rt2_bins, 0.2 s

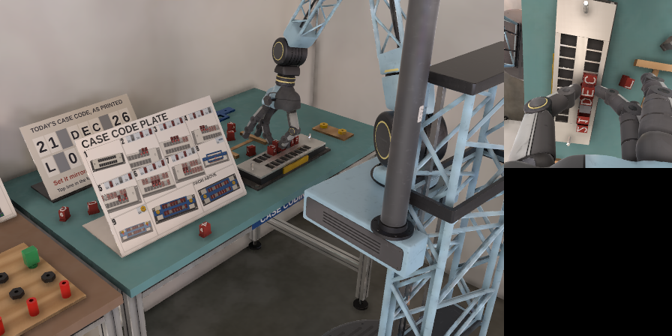R 547 -23 75, -4 21 -98, 98 22 0, 19, tips 0 -23 175, 30 100 175, 0 19 178, -30 95 176. Base. Camera -608 1047 830, 67 -56 -48, -64 -77 0

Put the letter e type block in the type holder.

0 129 127 125 128 127 128 248 128 128 128 128 128 128 128 128 128 128 128 128 128 128 128
